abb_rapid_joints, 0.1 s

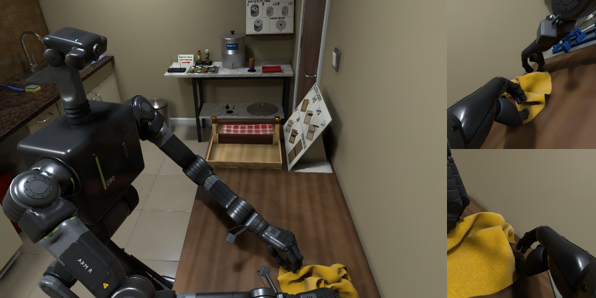R joints 48 12 -43 49 54 -14 -18, 712 -82 21, 49 24 -84, 75 36 55, 16, tips 15 33 124, 24 64 125, 7 64 125, -10 40 66, -22 39 60. L joints 32 16 -47 87 -4 -40 41, 588 28 21, 45 -15 -88, -83 28 -48, 16, tips 16 -33 124, 23 -65 125, 6 -64 126, -10 -40 66, -22 -39 59. Torso joints 329. Base. Camera 604 -589 833, -27 80 -54, 95 30 -4
T_ROB_R: MoveAbsJ [47.7,12.0,-42.8,49.0,53.6,-14.0,-17.5], vmax, fine, tool0;
T_ROB_R: g_MoveTo 16.5;
T_ROB_R: Set_thumb [15.0,32.9,123.7];
T_ROB_R: Set_index [23.7,64.4,125.1];
T_ROB_R: Set_middle [6.5,64.4,124.9];
T_ROB_R: Set_ring [-9.9,40.4,66.1];
T_ROB_R: Set_little [-21.6,39.0,59.5];
T_ROB_L: MoveAbsJ [31.7,16.3,-46.9,86.5,-4.1,-39.7,40.9], vmax, fine, tool0;
T_ROB_L: g_MoveTo 16.5;
T_ROB_L: Set_thumb [15.7,-32.9,123.7];
T_ROB_L: Set_index [23.5,-64.6,125.1];
T_ROB_L: Set_middle [6.4,-64.2,125.6];
T_ROB_L: Set_ring [-9.9,-40.3,66.2];
T_ROB_L: Set_little [-21.5,-39.5,59.3];
Set_torso [328.7];
Set_base [0.0,0.0,0.0];

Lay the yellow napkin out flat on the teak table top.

T_ROB_R: MoveAbsJ [43.6,11.5,-37.3,53.8,43.5,-17.2,-12.1], vmax, fine, tool0;
T_ROB_R: g_MoveTo 23.9;
T_ROB_R: Set_thumb [15.0,24.9,124.7];
T_ROB_R: Set_index [23.7,64.1,125.1];
T_ROB_R: Set_middle [6.5,64.5,124.8];
T_ROB_R: Set_ring [-10.2,40.5,65.9];
T_ROB_R: Set_little [-21.3,39.3,59.2];
T_ROB_L: MoveAbsJ [30.8,17.1,-46.6,87.6,-4.3,-40.3,41.0], vmax, fine, tool0;
T_ROB_L: g_MoveTo 23.1;
T_ROB_L: Set_thumb [14.7,-25.9,124.8];
T_ROB_L: Set_index [23.6,-64.8,125.4];
T_ROB_L: Set_middle [6.4,-63.9,125.4];
T_ROB_L: Set_ring [-9.9,-40.2,66.5];
T_ROB_L: Set_little [-20.9,-39.1,59.8];
Set_base [-0.1,0.1,0.0];
